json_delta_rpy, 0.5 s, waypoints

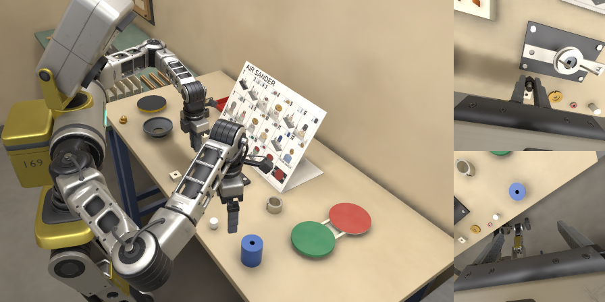R 371 -297 241, -1 0 -100, 0 -100 0, 110. L 367 148 95, 0 0 -100, 35 -94 0, 17. Base. Camera 220 -947 934, 18 77 -62, 97 -22 0

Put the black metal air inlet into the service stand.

{"right": {"position": {"x": 0.1, "y": 0.4, "z": 0.0}}, "left": {"position": {"x": 45.6, "y": 24.5, "z": -3.1}, "rotation": {"roll": 0.2, "pitch": 0.1, "yaw": -0.5}, "grip": 0.00}}
